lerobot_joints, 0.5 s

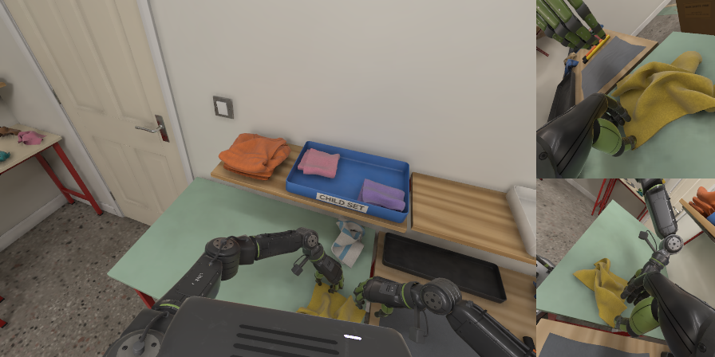R joints 63 56 -76 108 93 -54 -34, 425 -150 143, 1 0 -100, 21 98 0, 32, tips 15 23 125, 21 70 126, 4 70 125, -12 71 122, -28 72 109. L joints 65 11 -89 52 109 -54 -72, 512 -21 17, 1 0 -100, 14 99 0, 26, tips 15 -26 125, 21 -67 126, 4 -68 125, -13 -68 122, -28 -71 109. Torso joints 446. Base. Camera 29 4 923, 69 28 -67, 38 -93 0
{"right_j1.pos": 63.3, "right_j2.pos": 55.6, "right_j3.pos": -75.9, "right_j4.pos": 108.0, "right_j5.pos": 92.6, "right_j6.pos": -54.0, "right_j7.pos": -33.5, "right_grip.pos": 33, "right_thumb_x.pos": 14.7, "right_thumb_y.pos": 23.2, "right_thumb_z.pos": 124.6, "right_index_x.pos": 21.2, "right_index_y.pos": 70.0, "right_index_z.pos": 125.6, "right_middle_x.pos": 3.9, "right_middle_y.pos": 70.0, "right_middle_z.pos": 125.3, "right_ring_x.pos": -12.5, "right_ring_y.pos": 70.7, "right_ring_z.pos": 121.6, "right_little_x.pos": -27.9, "right_little_y.pos": 72.5, "right_little_z.pos": 109.1, "left_j1.pos": 64.5, "left_j2.pos": 10.6, "left_j3.pos": -88.6, "left_j4.pos": 51.6, "left_j5.pos": 108.6, "left_j6.pos": -54.4, "left_j7.pos": -71.9, "left_grip.pos": 27, "left_thumb_x.pos": 14.9, "left_thumb_y.pos": -26.2, "left_thumb_z.pos": 124.8, "left_index_x.pos": 21.0, "left_index_y.pos": -67.0, "left_index_z.pos": 125.5, "left_middle_x.pos": 3.9, "left_middle_y.pos": -67.8, "left_middle_z.pos": 125.3, "left_ring_x.pos": -12.6, "left_ring_y.pos": -68.5, "left_ring_z.pos": 121.8, "left_little_x.pos": -28.0, "left_little_y.pos": -70.7, "left_little_z.pos": 108.9, "t1.pos": 446.4, "forward.pos": 0.0, "left.pos": 0.0, "turn_left.pos": 0.0}

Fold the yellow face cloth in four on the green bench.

{"right_j1.pos": 63.3, "right_j2.pos": 55.5, "right_j3.pos": -75.9, "right_j4.pos": 108.0, "right_j5.pos": 92.6, "right_j6.pos": -54.1, "right_j7.pos": -33.4, "right_grip.pos": 34, "right_thumb_x.pos": 14.4, "right_thumb_y.pos": 22.8, "right_thumb_z.pos": 124.8, "right_index_x.pos": 21.1, "right_index_y.pos": 69.3, "right_index_z.pos": 125.4, "right_middle_x.pos": 3.9, "right_middle_y.pos": 69.8, "right_middle_z.pos": 125.3, "right_ring_x.pos": -12.5, "right_ring_y.pos": 71.1, "right_ring_z.pos": 121.6, "right_little_x.pos": -27.8, "right_little_y.pos": 72.5, "right_little_z.pos": 109.1, "left_j1.pos": 64.3, "left_j2.pos": 10.5, "left_j3.pos": -88.8, "left_j4.pos": 51.3, "left_j5.pos": 108.4, "left_j6.pos": -54.3, "left_j7.pos": -71.9, "left_grip.pos": 9, "left_thumb_x.pos": 14.8, "left_thumb_y.pos": -34.4, "left_thumb_z.pos": 124.3, "left_index_x.pos": 21.0, "left_index_y.pos": -56.6, "left_index_z.pos": 124.8, "left_middle_x.pos": 3.9, "left_middle_y.pos": -58.4, "left_middle_z.pos": 125.3, "left_ring_x.pos": -12.6, "left_ring_y.pos": -56.6, "left_ring_z.pos": 121.9, "left_little_x.pos": -27.9, "left_little_y.pos": -60.8, "left_little_z.pos": 108.9, "t1.pos": 446.3, "forward.pos": 0.0, "left.pos": 0.1, "turn_left.pos": 0.0}
